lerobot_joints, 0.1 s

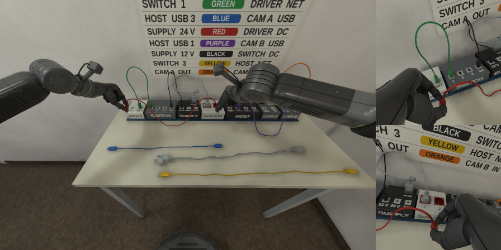R joints 109 44 -89 109 60 -73 96, 585 -124 157, 17 34 -92, 94 -33 5, 1, tips 15 36 124, 16 59 125, 7 45 65, -10 42 58, -22 41 53. L joints 109 62 -89 97 87 -57 47, 593 264 155, 3 -38 -92, -100 -4 -1, 1, tips 15 -34 124, 16 -57 126, 7 -44 66, -10 -42 59, -21 -40 53. Torso joints 182. Base. Head 0 35. Camera 164 1 467, 71 0 -70, 0 -100 0
{"right_j1.pos": 109.1, "right_j2.pos": 43.9, "right_j3.pos": -88.7, "right_j4.pos": 108.6, "right_j5.pos": 59.7, "right_j6.pos": -72.7, "right_j7.pos": 95.9, "right_grip.pos": 1, "right_thumb_x.pos": 14.8, "right_thumb_y.pos": 36.0, "right_thumb_z.pos": 124.3, "right_index_x.pos": 15.9, "right_index_y.pos": 58.9, "right_index_z.pos": 125.5, "right_middle_x.pos": 6.8, "right_middle_y.pos": 44.5, "right_middle_z.pos": 65.5, "right_ring_x.pos": -9.8, "right_ring_y.pos": 42.0, "right_ring_z.pos": 58.4, "right_little_x.pos": -21.6, "right_little_y.pos": 40.7, "right_little_z.pos": 52.9, "left_j1.pos": 109.2, "left_j2.pos": 62.1, "left_j3.pos": -89.3, "left_j4.pos": 96.9, "left_j5.pos": 86.6, "left_j6.pos": -56.6, "left_j7.pos": 47.3, "left_grip.pos": 1, "left_thumb_x.pos": 14.9, "left_thumb_y.pos": -34.3, "left_thumb_z.pos": 124.3, "left_index_x.pos": 15.8, "left_index_y.pos": -57.0, "left_index_z.pos": 126.2, "left_middle_x.pos": 6.7, "left_middle_y.pos": -44.1, "left_middle_z.pos": 65.7, "left_ring_x.pos": -10.2, "left_ring_y.pos": -42.2, "left_ring_z.pos": 58.6, "left_little_x.pos": -21.4, "left_little_y.pos": -40.4, "left_little_z.pos": 53.2, "t1.pos": 182.1, "forward.pos": 0.0, "left.pos": 0.0, "turn_left.pos": 0.0, "pan.pos": 0.1, "tilt.pos": 35.0}

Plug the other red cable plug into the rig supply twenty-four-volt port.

{"right_j1.pos": 105.7, "right_j2.pos": 36.2, "right_j3.pos": -87.4, "right_j4.pos": 106.1, "right_j5.pos": 52.6, "right_j6.pos": -73.6, "right_j7.pos": 110.2, "right_grip.pos": 0, "right_thumb_x.pos": 16.4, "right_thumb_y.pos": 42.9, "right_thumb_z.pos": 122.3, "right_index_x.pos": 16.9, "right_index_y.pos": 53.8, "right_index_z.pos": 124.4, "right_middle_x.pos": 6.8, "right_middle_y.pos": 44.1, "right_middle_z.pos": 64.9, "right_ring_x.pos": -9.8, "right_ring_y.pos": 42.0, "right_ring_z.pos": 58.9, "right_little_x.pos": -21.0, "right_little_y.pos": 40.7, "right_little_z.pos": 53.4, "left_j1.pos": 105.0, "left_j2.pos": 63.6, "left_j3.pos": -86.8, "left_j4.pos": 90.7, "left_j5.pos": 95.0, "left_j6.pos": -51.0, "left_j7.pos": 40.1, "left_grip.pos": 0, "left_thumb_x.pos": 15.8, "left_thumb_y.pos": -40.7, "left_thumb_z.pos": 122.8, "left_index_x.pos": 17.4, "left_index_y.pos": -49.3, "left_index_z.pos": 124.0, "left_middle_x.pos": 6.7, "left_middle_y.pos": -44.1, "left_middle_z.pos": 65.8, "left_ring_x.pos": -10.3, "left_ring_y.pos": -42.3, "left_ring_z.pos": 58.4, "left_little_x.pos": -21.0, "left_little_y.pos": -40.4, "left_little_z.pos": 53.4, "t1.pos": 182.0, "forward.pos": 0.0, "left.pos": 0.0, "turn_left.pos": 0.0, "pan.pos": 0.1, "tilt.pos": 35.0}
